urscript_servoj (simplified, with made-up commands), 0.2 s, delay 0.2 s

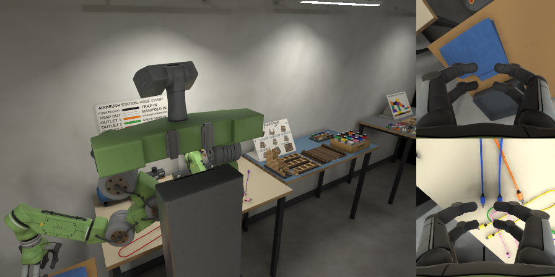R joints 5 -15 45 82 122 146 150, 447 -228 102, 0 0 -100, 83 -56 0, 25, tips 18 -20 131, 18 21 131, -18 20 131, -18 -21 131. L joints 72 -45 91 69 65 -154 -36, 181 500 201, 0 0 -100, -88 48 0, 25, tips 19 21 130, 18 -20 131, -18 -20 130, -18 21 131. Torso joints 840. Base. Camera -668 265 982, 81 -43 -39, -48 -88 -3
right: servoj([0.0867, -0.2625, 0.7767, 1.4358, 2.1226, 2.5477, 2.6248])
right: rq_move(205)
right: set_thumb([0.018, -0.020, 0.131])
right: set_index([0.018, 0.021, 0.131])
right: set_middle([-0.018, 0.020, 0.131])
right: set_ring([-0.018, -0.021, 0.131])
left: servoj([1.2516, -0.7936, 1.5956, 1.2046, 1.1319, -2.6830, -0.6197])
left: rq_move(204)
left: set_thumb([0.019, 0.021, 0.130])
left: set_index([0.018, -0.020, 0.131])
left: set_middle([-0.018, -0.020, 0.130])
left: set_ring([-0.018, 0.021, 0.131])
set_torso([0.840])
set_base([0.000, 0.000, 0.0000])

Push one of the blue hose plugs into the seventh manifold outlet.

right: servoj([0.0741, -0.2076, 0.5956, 1.4654, 2.2653, 2.3566, 2.7798])
right: rq_move(204)
right: set_index([0.018, 0.020, 0.130])
right: set_middle([-0.018, 0.021, 0.131])
left: servoj([1.2508, -0.7949, 1.5961, 1.2058, 1.1316, -2.6829, -0.6191])
left: rq_move(203)
left: set_thumb([0.019, 0.022, 0.130])
left: set_middle([-0.018, -0.020, 0.131])
left: set_ring([-0.018, 0.021, 0.130])
set_base([0.000, 0.000, 0.0001])
